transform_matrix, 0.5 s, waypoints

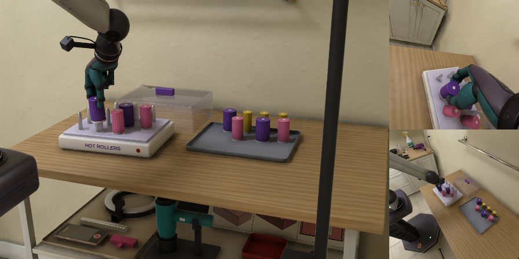R 436 -81 130, -2 2 -100, 71 71 0, 30, tips 15 23 124, 24 69 126, 7 68 124, -10 43 56, -22 42 51. Base. Camera -653 -699 488, 90 29 -34, 30 -95 -2
matrix: -0.708 0.705 -0.019 0.436 0.705 0.709 0.016 -0.081 0.025 -0.002 -1.000 0.130; gripper: 0.030; thumb: 0.015 0.023 0.124; index: 0.024 0.069 0.126; middle: 0.007 0.068 0.124; ring: -0.010 0.043 0.056; little: -0.022 0.042 0.051
base: 0.000 0.000 0.000

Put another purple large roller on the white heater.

matrix: -0.708 0.706 -0.020 0.437 0.706 0.709 0.015 -0.081 0.025 -0.004 -1.000 0.116; gripper: 0.016; thumb: 0.017 0.040 0.120; index: 0.022 0.059 0.123; middle: 0.007 0.061 0.122; little: -0.021 0.041 0.052
